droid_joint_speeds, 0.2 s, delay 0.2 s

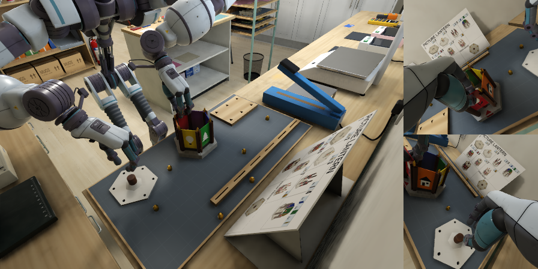R joints 78 73 -55 119 71 -56 13, 655 -318 126, 0 0 -100, 86 51 0, 26, tips 22 35 153, 30 81 154, 5 81 154. L joints 128 26 -111 127 45 -83 109, 609 -48 142, 10 1 -100, -100 2 -10, 0, tips 22 -47 152, 30 -65 154, 6 -64 154. Torso joints 430. Base. Camera 1161 -437 610, -57 49 -66, 70 71 -7

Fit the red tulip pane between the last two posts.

[0.00, 0.00, 0.00, 0.00, 0.00, 0.00, 0.00, 0.79, 0.000, 0.000, 0.000, 0.000, 0.000, 0.000, 0.000, 0.000, 0.000, -0.03, -0.01, -0.03, 0.00, -0.05, 0.00, 0.03, 1.00, 0.000, 0.000, 0.000, 0.000, 0.000, 0.000, 0.000, 0.000, 0.000, 0.002, 0.000, 0.000, 0.00]
